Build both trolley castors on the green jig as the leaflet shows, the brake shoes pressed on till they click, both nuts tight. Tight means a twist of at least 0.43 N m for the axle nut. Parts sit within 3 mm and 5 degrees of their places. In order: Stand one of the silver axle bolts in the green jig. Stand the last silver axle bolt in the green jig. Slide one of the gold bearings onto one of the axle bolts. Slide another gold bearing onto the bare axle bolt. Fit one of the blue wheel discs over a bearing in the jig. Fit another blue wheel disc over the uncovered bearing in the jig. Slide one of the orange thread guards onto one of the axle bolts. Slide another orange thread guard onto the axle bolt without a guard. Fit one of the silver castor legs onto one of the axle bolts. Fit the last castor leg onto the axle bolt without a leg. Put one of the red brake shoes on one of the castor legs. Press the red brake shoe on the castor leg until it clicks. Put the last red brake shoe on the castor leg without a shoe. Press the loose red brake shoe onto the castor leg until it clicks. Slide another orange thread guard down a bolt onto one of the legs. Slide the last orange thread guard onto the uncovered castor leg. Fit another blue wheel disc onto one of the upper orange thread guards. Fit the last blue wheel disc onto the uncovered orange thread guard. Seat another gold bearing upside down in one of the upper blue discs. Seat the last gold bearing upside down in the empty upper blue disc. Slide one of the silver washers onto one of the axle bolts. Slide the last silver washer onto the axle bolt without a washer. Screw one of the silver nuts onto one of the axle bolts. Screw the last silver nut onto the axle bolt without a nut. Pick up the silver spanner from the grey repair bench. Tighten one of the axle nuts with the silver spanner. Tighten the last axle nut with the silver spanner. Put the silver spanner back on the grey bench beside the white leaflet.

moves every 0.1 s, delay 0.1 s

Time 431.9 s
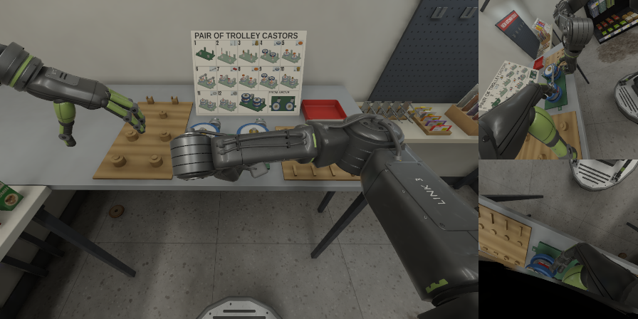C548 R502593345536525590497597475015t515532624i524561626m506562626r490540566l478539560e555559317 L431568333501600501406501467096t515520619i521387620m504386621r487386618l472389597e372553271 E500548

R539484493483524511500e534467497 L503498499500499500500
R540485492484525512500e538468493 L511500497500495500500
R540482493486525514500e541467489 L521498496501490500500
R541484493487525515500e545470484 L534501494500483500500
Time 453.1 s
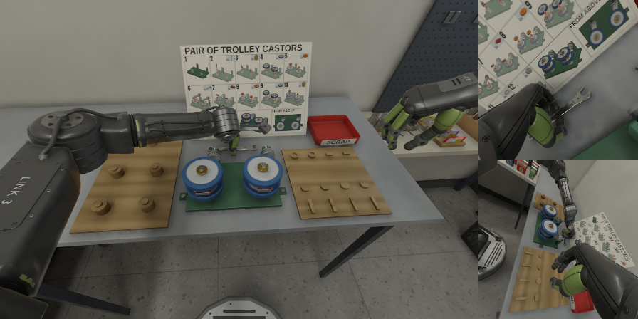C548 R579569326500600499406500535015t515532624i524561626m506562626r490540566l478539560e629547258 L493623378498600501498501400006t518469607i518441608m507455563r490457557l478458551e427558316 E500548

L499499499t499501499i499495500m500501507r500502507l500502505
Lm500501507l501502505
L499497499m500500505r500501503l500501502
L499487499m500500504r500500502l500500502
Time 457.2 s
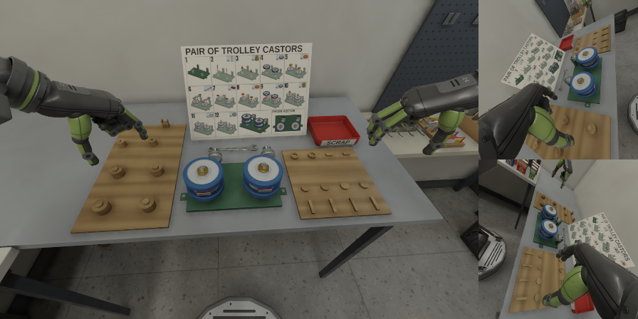C548 R579569327500600500406500535083t515498624i524595626m506596625r490540566l478539560e630547258 L440567325499600501427500431057t516502624i515404625m507457574r490460566l478461559e368543262 E500548

hold
hold
hold
hold
R500499500
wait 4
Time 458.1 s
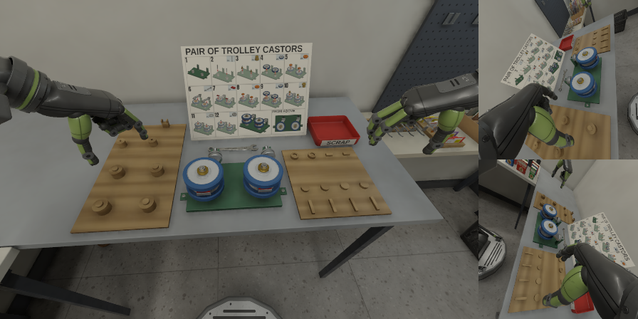C548 R579569327500600499406500535083t515498624i524595626m506596625r490540566l478539560e630547258 L440567325499600501427500431057t515502625i515404625m507457574r490460566l478461559e368543262 E500548

hold
hold
hold
hold
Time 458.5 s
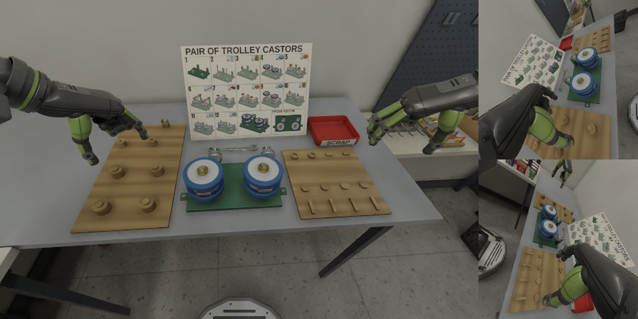C548 R579569327500600499406500535083t515498624i524595626m506596625r490540566l478539560e630547258 L440567325499600501427500431057t515502625i515404625m507457574r490460566l478461559e368543262 E500548

hold
hold
hold
hold
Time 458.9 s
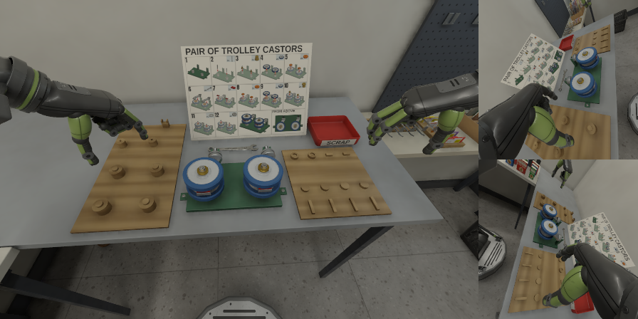C548 R579569327500600499406500535083t515498624i524595626m506596625r490540566l478539560e630547258 L440567325499600501427500431057t515502625i515404625m507457574r490460566l478461559e368543262 E500548

done
